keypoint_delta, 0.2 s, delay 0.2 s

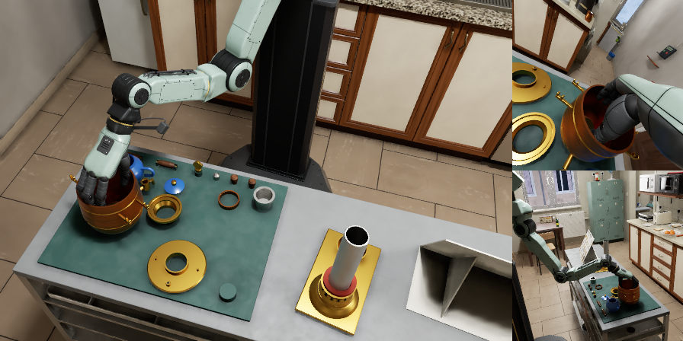R -315 962 714, -3 100 -5, -52 -6 -85, 74, tips 12 22 149, 27 116 150, 5 114 150, -16 117 145. Base. Camera 1093, 3 77 64, 100 -4 0

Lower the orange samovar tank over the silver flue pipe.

R499512500522502536480499466t507462494i500500500m500533491r495510497 B500500500
